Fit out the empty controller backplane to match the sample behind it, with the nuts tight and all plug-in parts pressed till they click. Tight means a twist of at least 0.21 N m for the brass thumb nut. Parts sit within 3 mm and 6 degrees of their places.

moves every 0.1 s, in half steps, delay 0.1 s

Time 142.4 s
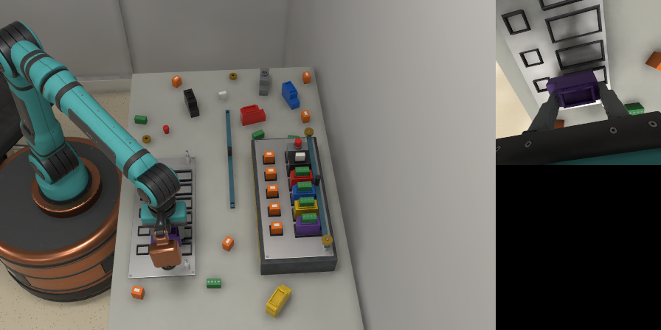C555 R451819417500600496600501507059

R498502501
R498504501
R498508501497500499500
R498510501
R498512501
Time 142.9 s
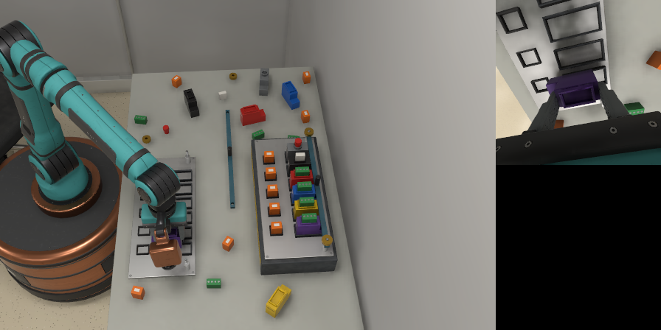C555 R451821417500600493600500507059

R496514502
R498514501
R498512501
R498512501
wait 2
R498506501
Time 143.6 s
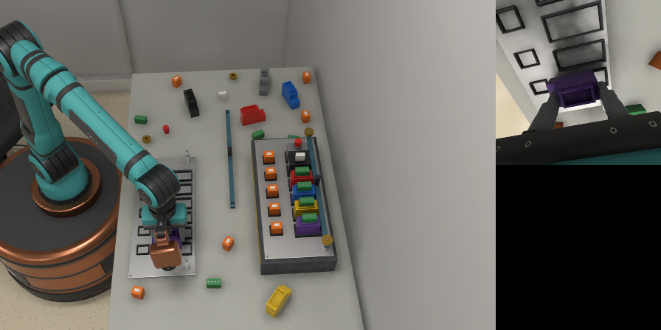C555 R451823417501600493600500507059

R498498501
R498488501
R498480501
R496476502
R496478502
R496484502
hold
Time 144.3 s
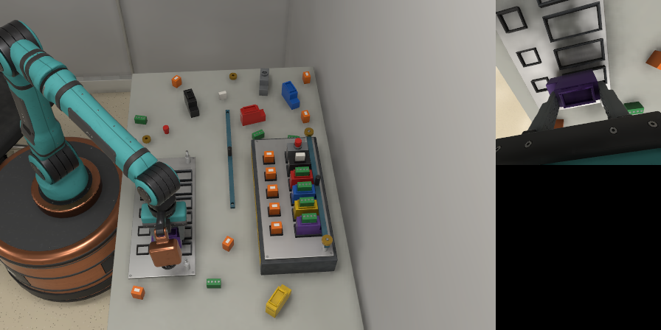C555 R451820417500600493600500507059

hold
hold
hold
R499500503504500500500
R499502503509502500500
R499504503509502500500
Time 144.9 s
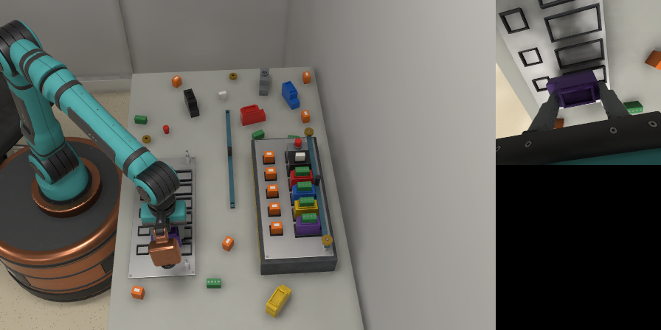C555 R451819417500600494600500507059

R498504501
R497506504
R496508502
R498512501
R498514501
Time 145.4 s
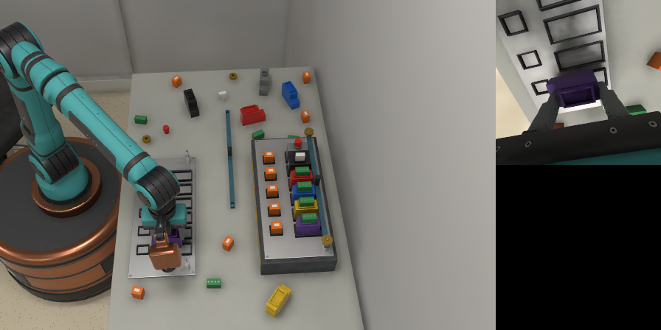C555 R451821417500600497600500506059

R498514501
R498512501
R498512501
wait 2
R498490501500492500500
R498470501500482500500
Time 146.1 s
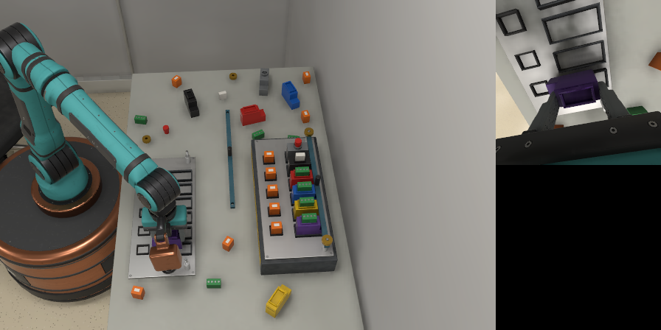C555 R451823417500600498600500506059

R498464501500460500500
R497468504500440500500
R499484503500426500500
R500494500500420500500
R500498500500418500500
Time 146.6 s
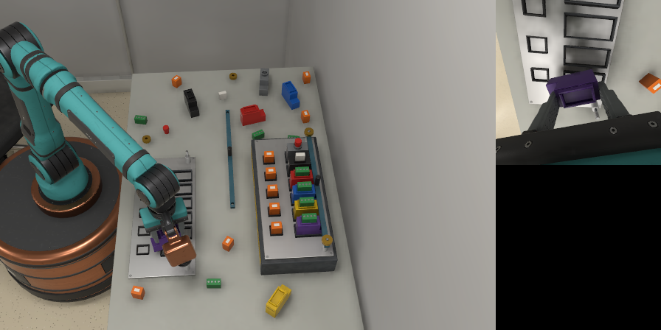C555 R451818417501600498591500541059

R498498501502418499500
R498498501502416499500
R498496501502416499500
R498496501500416500500
R498496501500418500500
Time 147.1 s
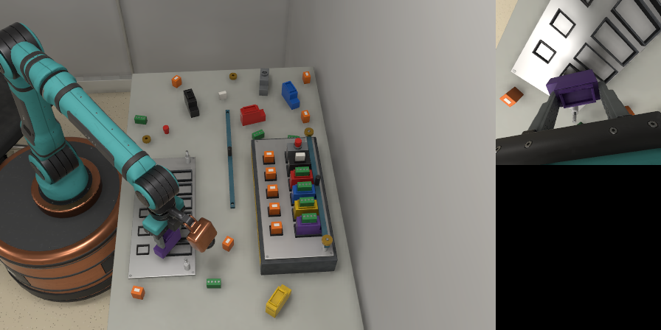C555 R452819417502600499551500586059

R498498501500418500500
R500498500500418500500
R500498500501416502500
R500496500501416502500
R498496501501416502500
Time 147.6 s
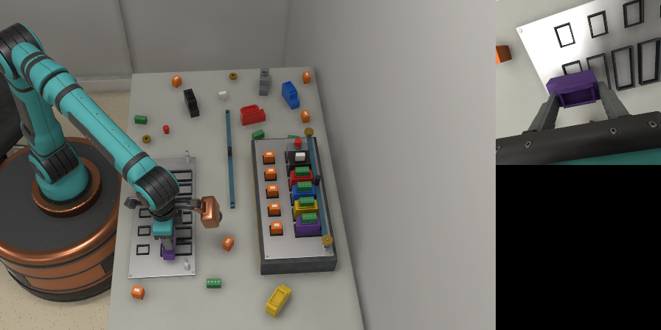C555 R452819416501600500492500600059

R498496501500418500500
R498498501500418500500
R498498501500416500500
R498498501500416500500
R500498500500416500500
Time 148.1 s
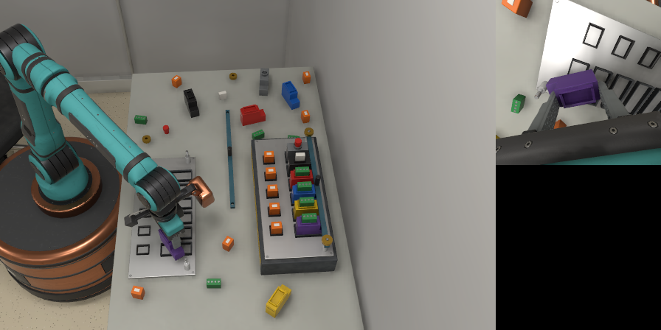C555 R452819416501600500436500577059

R500498500500416500500
R500498500500418500500
R498496501500418500500
R498498501498422501500
R498504501498430501500
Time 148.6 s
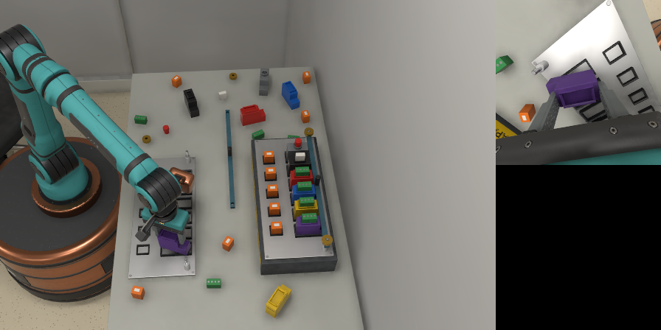C555 R452819416500600501404500527059

R500508500498442501500
R498508501500462500500
hold
hold
R498496501500498500500
